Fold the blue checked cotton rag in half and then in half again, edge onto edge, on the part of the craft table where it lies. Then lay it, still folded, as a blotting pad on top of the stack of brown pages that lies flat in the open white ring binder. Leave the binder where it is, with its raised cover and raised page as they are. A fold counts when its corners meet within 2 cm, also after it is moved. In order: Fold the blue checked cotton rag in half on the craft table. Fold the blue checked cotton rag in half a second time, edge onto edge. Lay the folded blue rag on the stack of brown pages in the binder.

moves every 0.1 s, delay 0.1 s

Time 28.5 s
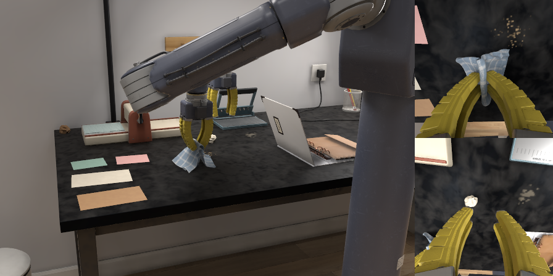C517 R514591635500600500595500532046e587486645 L490601573498600499593503537004e465539492

L468473487497500505500
L463481485497500506500
L459489484497500507500e494489485
L460494484496500508500
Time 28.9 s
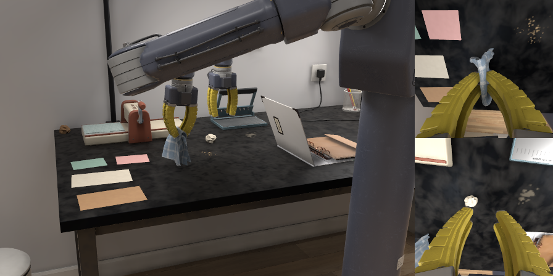C517 R515591635500600500595500532046e587486645 L475591567490599496592511537004e460528487

L472502489495500512500
L487509495494500515500
L504516502493500517500
L515520507493500517500
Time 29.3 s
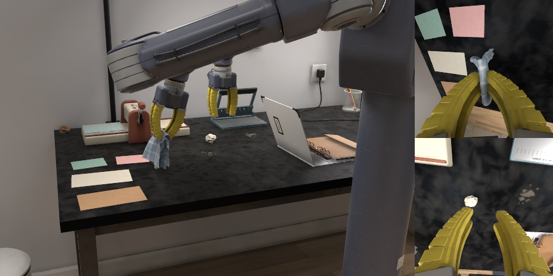C517 R515591635500600500595500532046e587486645 L465592563475596490590527536004e459527486

L525520510495500514500
L529518512496500511500
L531518513497500508500
L532518513497500506500e516513534
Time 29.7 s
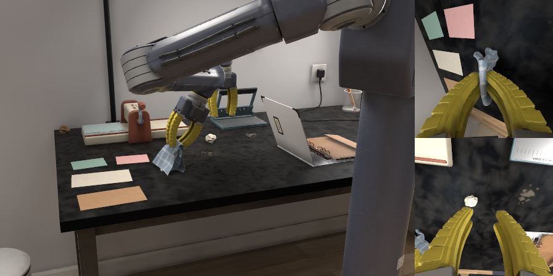C517 R514591635500600500595500532046e586486645 L476601568454587482581550532004e464531501

L530518511498500505500
L527518511498500504500
L522517509
L518515507500500501536
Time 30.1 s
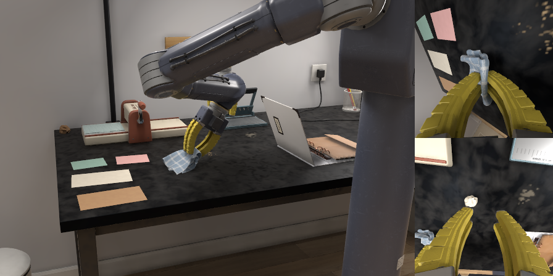C517 R515591635500600500595500532046e586486645 L487608572448583479577556531004e471536516

L513508504
L510500504
L507497503
L507497503
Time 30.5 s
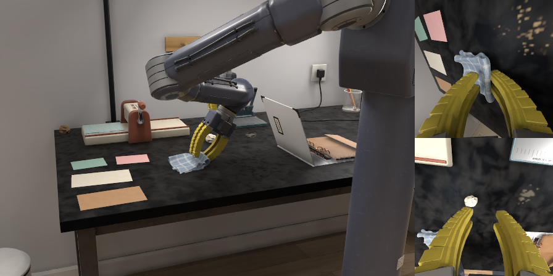C517 R515591635500600500595500532046e586486645 L494611575447582479576557531026e475538521

L508497503
L508495503
L509483503e499488509
L507471502500500499500
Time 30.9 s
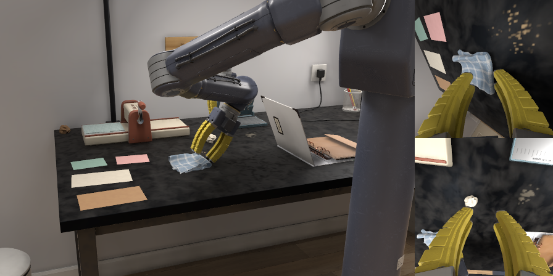C517 R515591635500600500595500532046e587486645 L497609576447582479577557531042e475537524

L491470495501500495500
R498501497 L472475486503500492500
R487504483500499500500 L460481479504500490500e474498443
R476507468 L458485478504500490503e479503439
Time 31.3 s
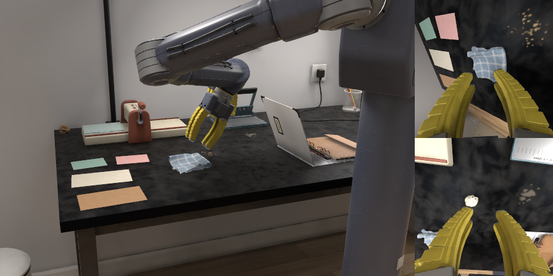C517 R514592634500600500595500533046e586486645 L491597572454587483581549532042e469529518

R471509461500498500500 L456487477504500490500e483501441
R471509460 L455487477504500490505e486497444
R473508461500498500500 L457487478504500490500e490495448
R475508460 L456487478504500490500e492493452
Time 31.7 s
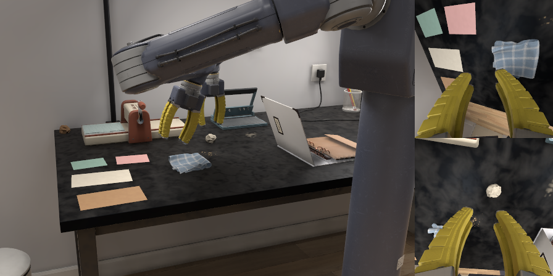C517 R503595619500600500594500535046e574490635 L474592564467594487587535534048e461529492

R479508459 L456487478504500490500e495492456
R484507459500499501500 L457486478504500491500
R490507459e487512482 L457486477504500491500
R494507459e489513484 L460487479504500491503
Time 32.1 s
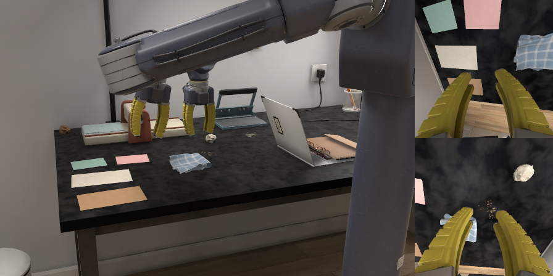C517 R493599599500600500593500537046e564494623 L453585553484598493591518536048e458525473

R496507459e489512483 L475492488503500494500
R497507459500500500500e490514484 L492497496
R497507460e491517483 L500500500
R497506463e493519485
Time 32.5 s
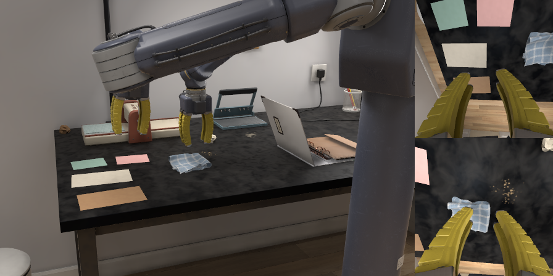C517 R491601584500600500593500537046e559500616 L444582549491600497593509537052e457522465

R498504476e496513491
hold
hold
hold
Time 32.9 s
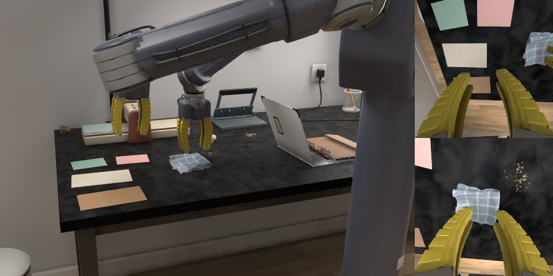C517 R490603573500600500593500537046e557505612 L444582549491599496592510537052e457522465

R508496510500493500500 L503503505502507498496
R516492520500485500503 L505506511503514496500
R520491526500483500500 L507508513504517495500
R519492524500483500500 L506507513504517495500
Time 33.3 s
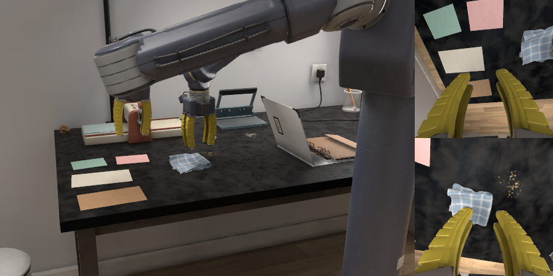C517 R495601579500600500587500550046e560503617 L445584552494600500597505524052e458524465

R517492523500483500500 L506507512504517495500
R515492523500483500504 L507507513504516495491
R512494522500483500500 L506508512504516495500
R509495521500483500500 L507508512504517495495
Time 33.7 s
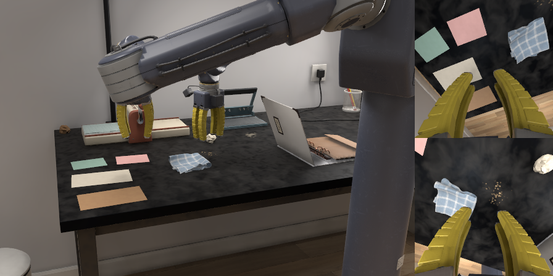C517 R501598588499600500574501568052e568501628 L448587556502600506600498502043e459528468

R505496520500483500500 L507507512504517495500
R503496519500483501500 L506507511504517495496
R502498519501483501500 L506507511504516495500
R501498518501483501503 L508508512504516496497
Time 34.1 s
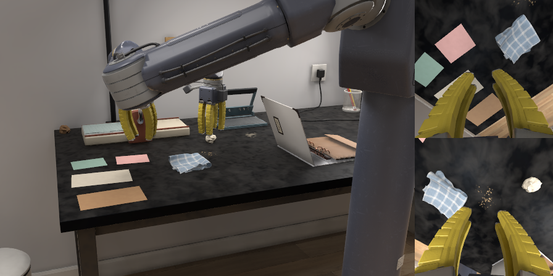C517 R504596596498600500553501585052e575502634 L451590562512599510597491476036e461532471

R499498518500483502500 L508508511505517496500
R499498518500483502500 L508508511505517496497
R499499518500483501500 L508508510504517497500
R498498517501483501500 L510509510504517498500e506513511
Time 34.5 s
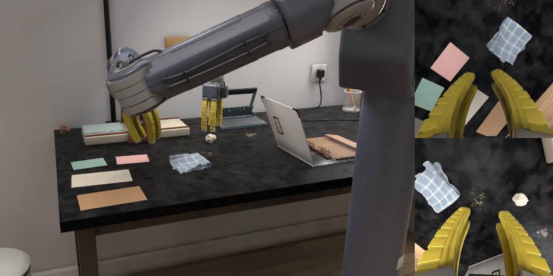C517 R504595605496600500529502596056e579504638 L454594566521597512587487452033e462536476

R499498518501483502500 L510509509505517498500
R499498517500483502500 L511509508505517498500
R499499518500483502500 L512509507505516499500
R499498518501483502503 L513511507505516500497
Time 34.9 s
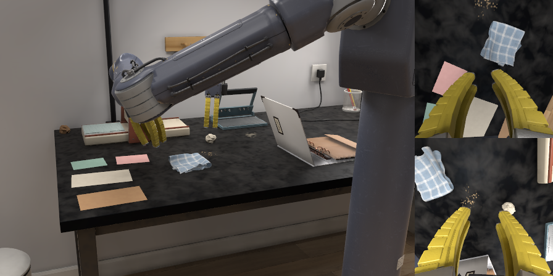C517 R504594613494600498500502600056e583506641 L459598571529595512568489428033e465541480

R499498518501483502500 L513511506506517501500
R498498518500483502504 L513511505506517501500
R499498518500483501500 L514510505506517501500
R499498516501485501500 L514509506506516501500
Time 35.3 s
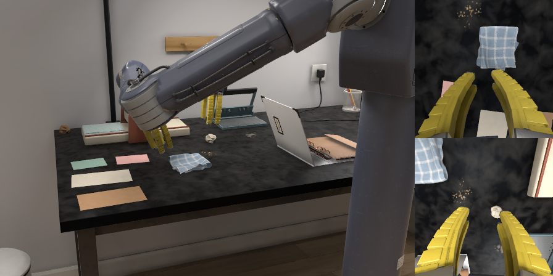C517 R503593621491600497474501597061e587508644 L465603573531594512547496412032e468546482

R499499510501491501500 L508507503503509500500
R500500503500497501500 L503503501501503500500
R500500500
R500500500500500500500 L500499500
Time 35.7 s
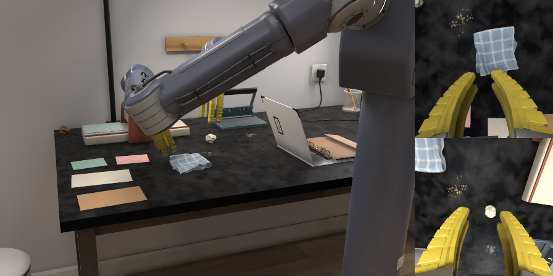C517 R503593625491599496463500593061e589509645 L468605575532594513536500407031e470549483

hold
hold
hold
L506502502497500506500
L511504504495500513500
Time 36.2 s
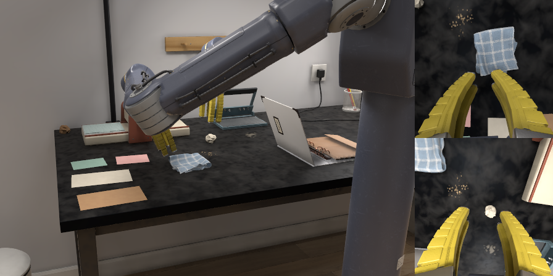C517 R503593625491600496463500593061e589510645 L468605575532594513537500407031e470549483

L514504506494500515500
L514505505494500515503
L512508504494500514500
L511510504495500512500
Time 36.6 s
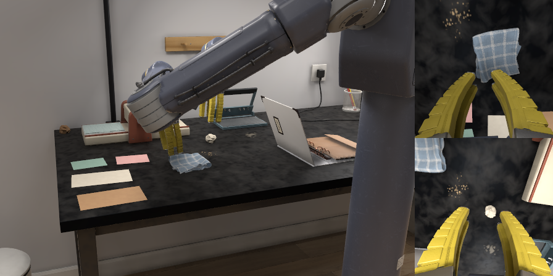C517 R503593625491600496463500593061e589510645 L473607576512599505537500407031e470549487

L507513503497500507500
L502515501499500503469e508510503
L500510500
L500504500500500500500
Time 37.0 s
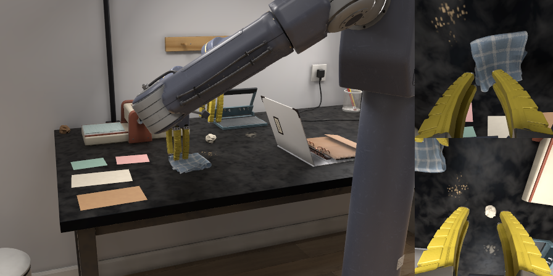C517 R503593625491600496463500593061e589509645 L476611578500600500537500407035e472551491

hold
hold
hold
hold
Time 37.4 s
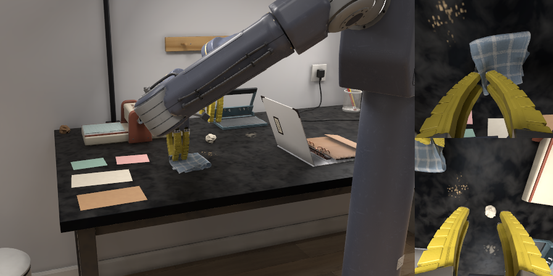C517 R503593625491600496463500593061e589509645 L476613578500600500537500407008e473552491

hold
hold
hold
hold
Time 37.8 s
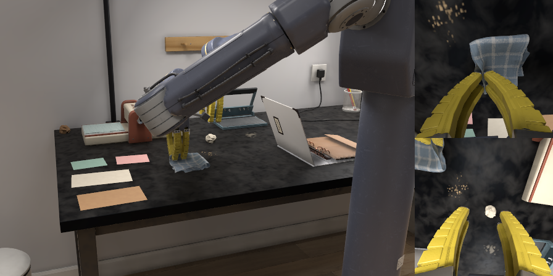C517 R503593625491600496463500593061e589510645 L476613578500600500537500407001e473552491

hold
hold
hold
L500492499
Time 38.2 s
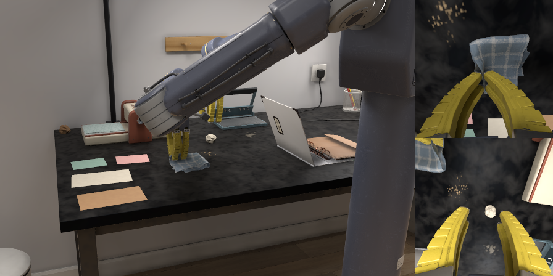C517 R503593625491600496463500593061e589510645 L476613578500600500537500407001e473552491

L501485498
L501481498
L501483498
L500489499
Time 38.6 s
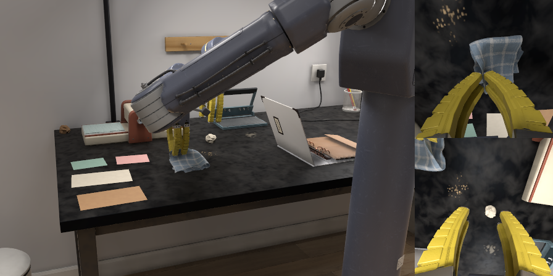C517 R503593625491600496463500593061e589510645 L477609577500600500537500407001e471549491

hold
hold
hold
hold
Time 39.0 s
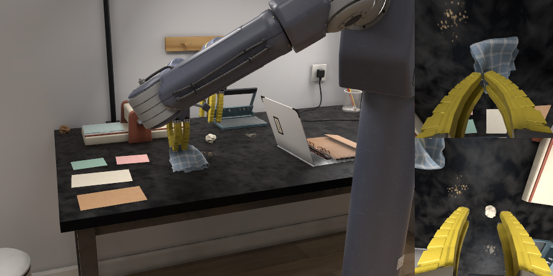C517 R503593625491600496463500593061e589510645 L477605577500600500537500407001e470548490

hold
hold
hold
hold
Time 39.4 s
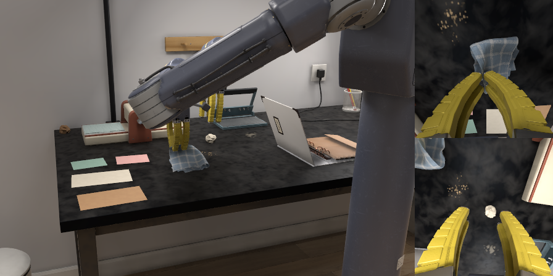C517 R503593625491600496463500593061e589510645 L477605577500600500537500407001e470548491

hold
hold
hold
hold
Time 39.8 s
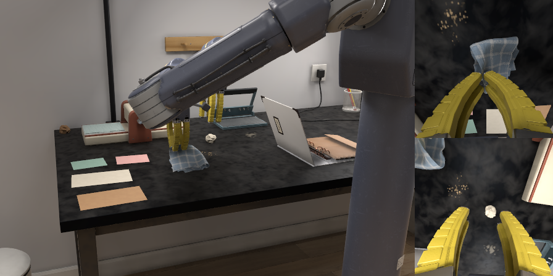C517 R503593625491600496463500593061e589510645 L477605577500600500537500407001e470548491

hold
hold
hold
L500498499500500501500
L501486496498500505500
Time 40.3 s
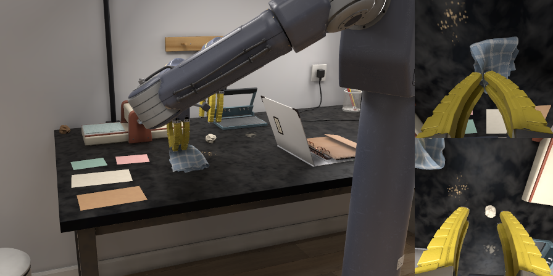C517 R503593625491600496463500593061e589510645 L477605577500600500537500407001e470548491

L501472494495500510500
L501465493494500513500
L501465493494500514500
L499465492494500515500e489468517
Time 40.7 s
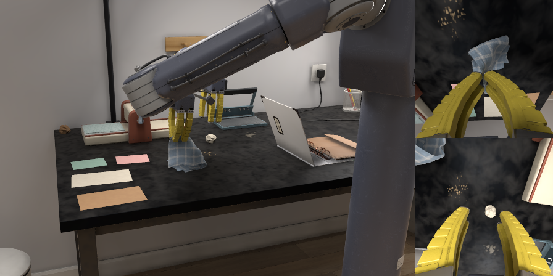C517 R503593625491600496463500593061e589510645 L477595574487599495537500407001e466540493

L497465493493500516500e489464520
L495466494492500516500e490458524
L494466495492500516500e491451527
L493465496492499516500e492440530
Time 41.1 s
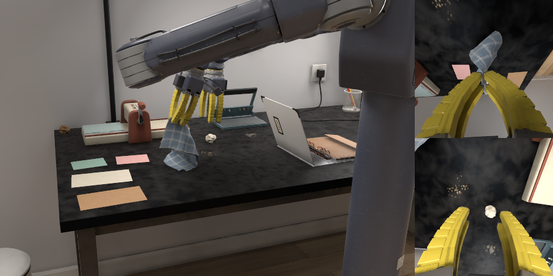C517 R503593625491600496463500593061e589510645 L476582571467594488536501407001e461524501

L493464496493499516500e496431532
L492463496493500515500e501431530
L492463496494500514500e505435527
L493464497494499512500e509440524
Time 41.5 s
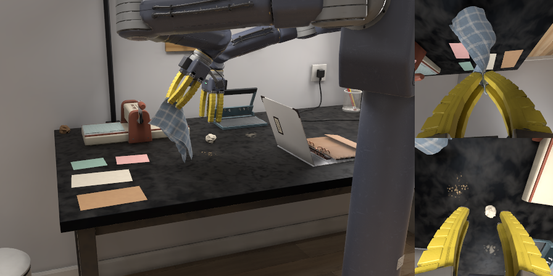C517 R503593625491600496463500593061e589510645 L473565569443580479536501407001e459498513

L494464497495499511500
L494463497495499510500
L495466498495499510500
L497479499497500506500
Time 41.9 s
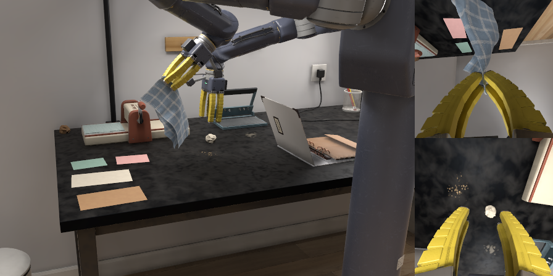C517 R503593625491600496463500593061e589510645 L470549568431567473537501407001e463475521

L499493500499500502500
hold
hold
hold
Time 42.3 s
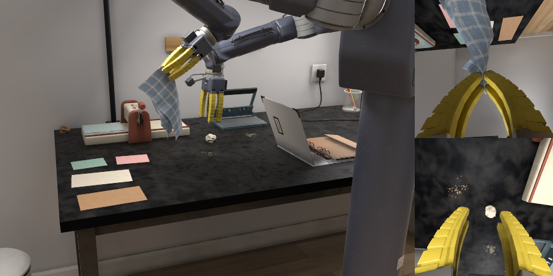C517 R503593625491600496463500593061e589510645 L469544568427562471537500407001e466468523

hold
hold
hold
hold
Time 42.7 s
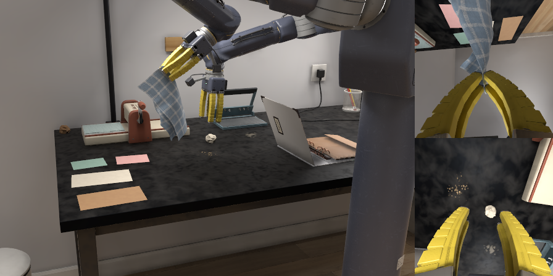C517 R503593625491600496463500593061e589510645 L469544568427562471537500407001e466468523

hold
hold
hold
hold
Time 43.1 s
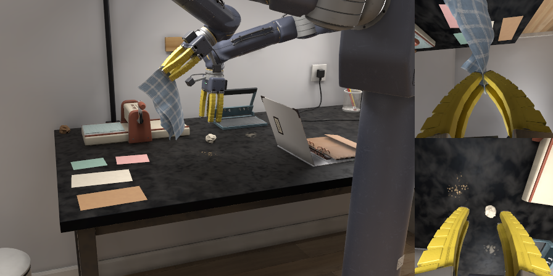C517 R503593625491600496463500593061e589510645 L469544568427562471537500407001e466468523

hold
hold
hold
hold
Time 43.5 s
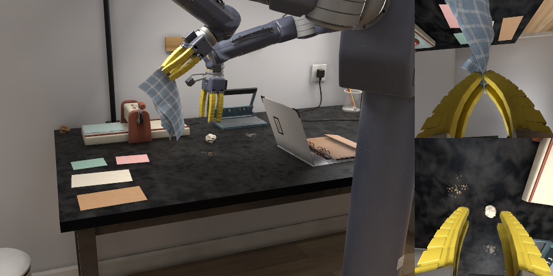C517 R503593625491600496463500593061e589510645 L469544568427562471537500407001e466468523

hold
hold
hold
hold
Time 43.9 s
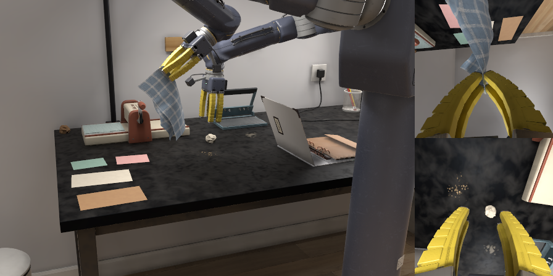C517 R503593625491600496463500593061e589510645 L469544568427562471537500407001e466468523

hold
hold
hold
hold
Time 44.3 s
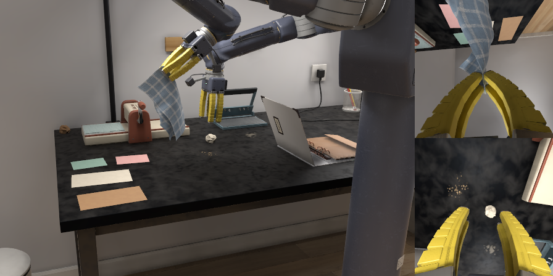C517 R503593625491600496463500593061e589510645 L469544568427562471537500407001e466468523

hold
hold
hold
hold
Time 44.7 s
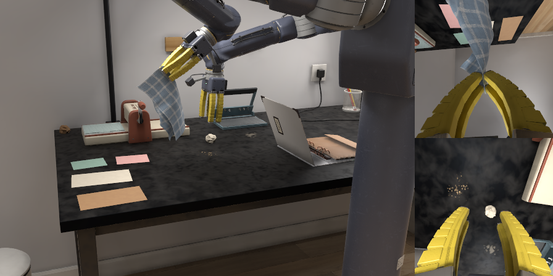C517 R503593625491600496463500593061e589510645 L469544568427562471537500407001e466468523

hold
hold
hold
hold
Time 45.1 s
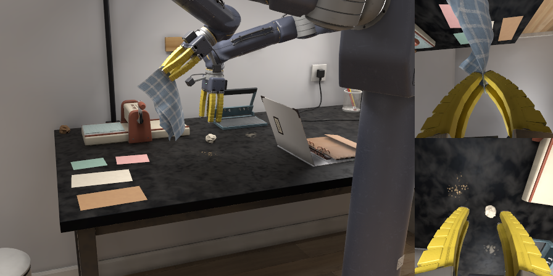C517 R503593625491600496463500593061e589510645 L469544568427562471537500407001e466468523

hold
hold
hold
hold
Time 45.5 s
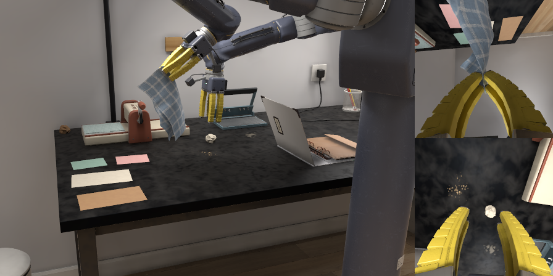C517 R503593625491600496463500593061e589510645 L469544568427562471537500407001e466468523

hold
hold
hold
hold
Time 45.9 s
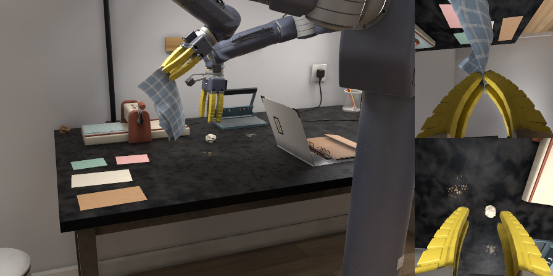C517 R503593625491600496463500593061e589510645 L469544568427562471537500407001e466468523

hold
hold
hold
hold
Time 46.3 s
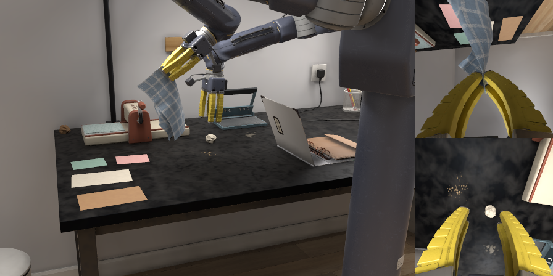C517 R503593625491600496463500593061e589510645 L469544568427562471537500407001e466468523

hold
hold
hold
hold
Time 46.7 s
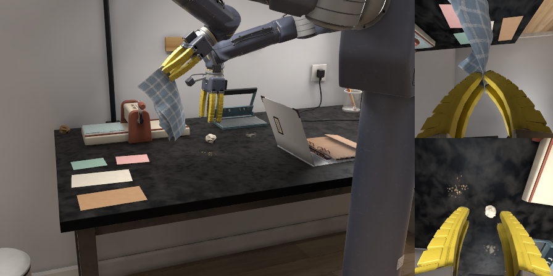C517 R503593625491600496463500593061e589510645 L469544568427562471537500407001e466468523

hold
hold
hold
hold
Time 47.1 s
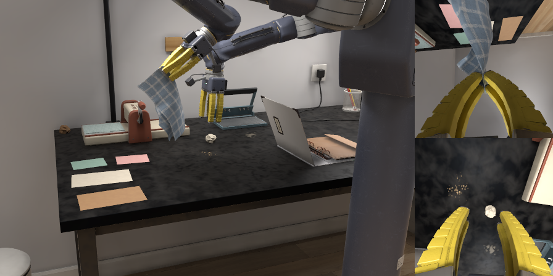C517 R503593625491600496463500593061e589510645 L469544568427562471537500407001e466468523

hold
hold
hold
hold
